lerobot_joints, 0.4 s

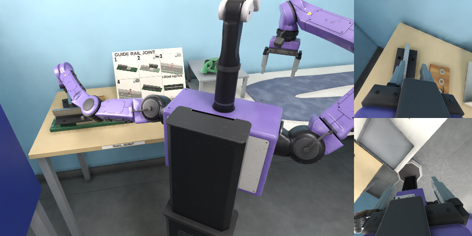R joints 158 38 69 106 101 126 -162, 336 -125 1169, 0 0 -100, 0 -100 0, 94. L joints 151 108 66 48 -97 -76 9, 278 930 908, 43 49 -76, 75 -66 0, 42. Torso joints 652. Base. Camera -576 -134 1527, 75 35 -56, 42 -91 -1
{"right_j1.pos": 158.1, "right_j2.pos": 38.4, "right_j3.pos": 68.6, "right_j4.pos": 105.7, "right_j5.pos": 101.1, "right_j6.pos": 125.8, "right_j7.pos": -161.9, "right_grip.pos": 100, "left_j1.pos": 150.8, "left_j2.pos": 107.9, "left_j3.pos": 66.1, "left_j4.pos": 47.8, "left_j5.pos": -96.6, "left_j6.pos": -75.7, "left_j7.pos": 8.5, "left_grip.pos": 45, "t1.pos": 651.5, "forward.pos": 0.0, "left.pos": 0.0, "turn_left.pos": 0.0}

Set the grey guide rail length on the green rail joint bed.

{"right_j1.pos": 158.1, "right_j2.pos": 38.3, "right_j3.pos": 68.6, "right_j4.pos": 105.6, "right_j5.pos": 101.1, "right_j6.pos": 125.9, "right_j7.pos": -162.0, "right_grip.pos": 100, "left_j1.pos": 152.3, "left_j2.pos": 104.5, "left_j3.pos": 61.5, "left_j4.pos": 39.4, "left_j5.pos": -94.7, "left_j6.pos": -68.8, "left_j7.pos": 3.4, "left_grip.pos": 45, "t1.pos": 651.6, "forward.pos": 0.0, "left.pos": 0.0, "turn_left.pos": 0.0}
